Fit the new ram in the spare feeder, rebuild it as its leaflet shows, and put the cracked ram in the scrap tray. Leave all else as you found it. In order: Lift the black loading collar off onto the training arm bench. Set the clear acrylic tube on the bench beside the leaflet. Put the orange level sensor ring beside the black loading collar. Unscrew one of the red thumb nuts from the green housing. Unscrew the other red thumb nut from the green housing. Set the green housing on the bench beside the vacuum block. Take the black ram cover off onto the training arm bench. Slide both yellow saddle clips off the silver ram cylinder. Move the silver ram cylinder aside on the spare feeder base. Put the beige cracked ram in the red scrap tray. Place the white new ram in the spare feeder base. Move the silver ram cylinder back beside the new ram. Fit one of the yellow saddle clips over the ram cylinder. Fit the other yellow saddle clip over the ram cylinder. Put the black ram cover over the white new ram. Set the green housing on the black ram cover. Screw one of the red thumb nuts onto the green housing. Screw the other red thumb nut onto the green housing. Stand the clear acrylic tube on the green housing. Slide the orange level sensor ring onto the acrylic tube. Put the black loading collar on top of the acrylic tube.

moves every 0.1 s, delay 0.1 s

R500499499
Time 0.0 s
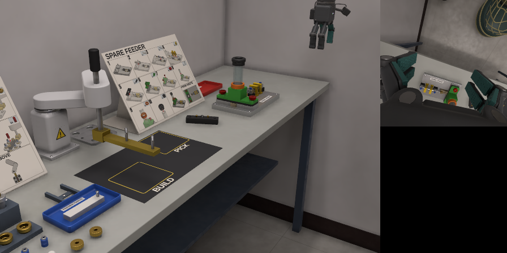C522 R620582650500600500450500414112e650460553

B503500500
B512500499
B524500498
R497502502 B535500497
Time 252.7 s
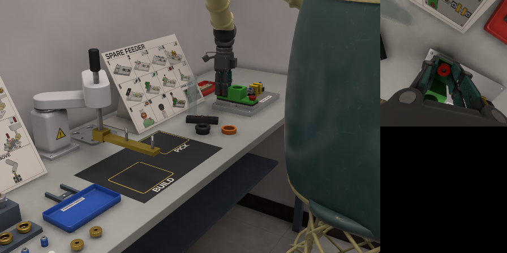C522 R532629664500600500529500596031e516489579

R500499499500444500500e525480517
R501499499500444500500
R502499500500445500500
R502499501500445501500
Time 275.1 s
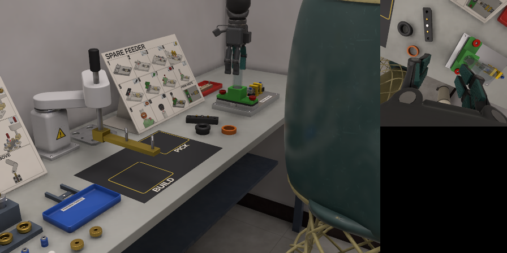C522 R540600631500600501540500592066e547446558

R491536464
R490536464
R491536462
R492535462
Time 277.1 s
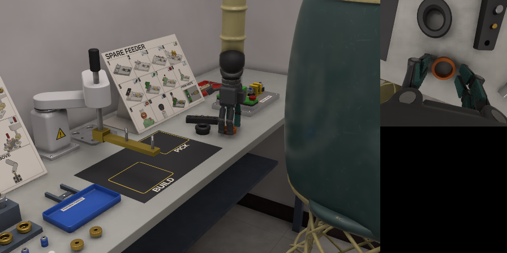C522 R534641598499600500540500592066e541463586

hold
hold
R500501500
hold
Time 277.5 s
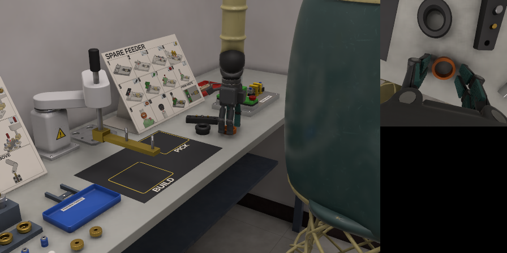C522 R534640598499600500540500592066e541463586

hold
hold
R500499499500500500473
hold
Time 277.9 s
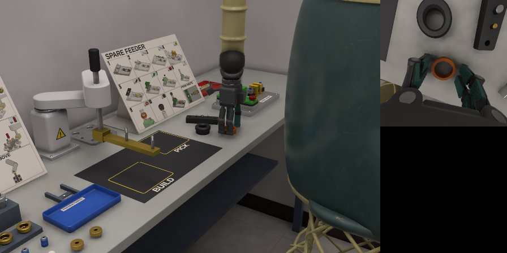C522 R534641598499600500540500592066e541464586

R500500500
hold
R500499500
R500490500
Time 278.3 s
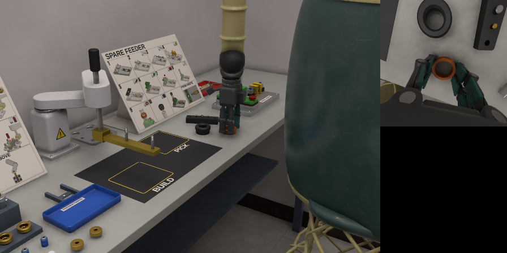C522 R534641598499600500540500592050e541463586

R500478501
R502465508
R504456517e500474446
R506456527e503478454
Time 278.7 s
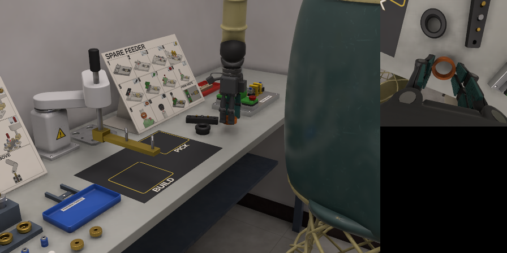C522 R534629601499600500540500592050e542457575

R508461536500500499500e504485468
R509464541
R509464542
R509464542
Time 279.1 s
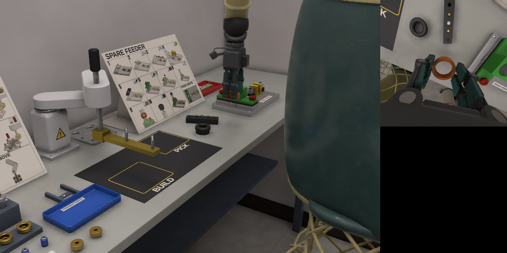C522 R538612616499600500539500592050e545449561

R509464542
R508465541
R508465540
R508465541
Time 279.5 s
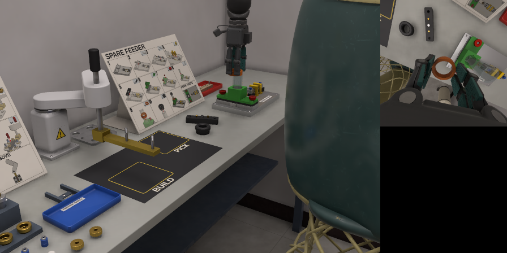C522 R541597634499600500539500592050e548446558

R508467541
R509481540
R509497536
R506513522
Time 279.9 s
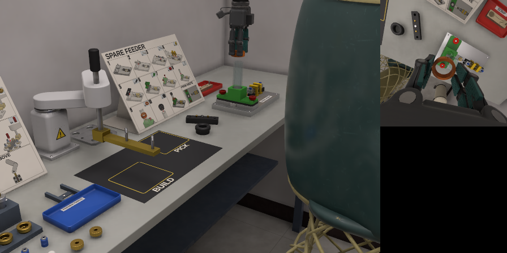C522 R545585651500600500539500592050e550445562

R501519508
R499513499
hold
hold
